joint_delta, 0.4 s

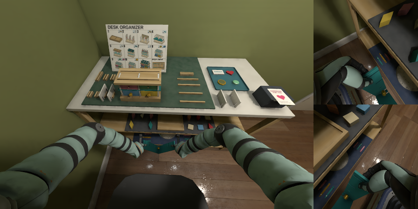R joints 65 17 -131 67 38 -36 -125, 401 -107 477, 31 62 -72, 2 -76 -65, 1, tips 13 32 104, 18 45 105, 3 46 105. L joints 63 18 -127 67 35 -41 -123, 400 107 477, 36 -60 -71, -3 -77 63, 1, tips 12 -32 104, 17 -45 105, 4 -46 105. Torso joints 198. Base. Camera 170 3 1309, 60 3 -80, 4 -100 -1

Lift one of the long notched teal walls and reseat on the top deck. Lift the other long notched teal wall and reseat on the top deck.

R493491491484506515494499t502515494i499492497m501494497 L493489492480507518491499t502485494i500508497m500506497 T512 B500500500
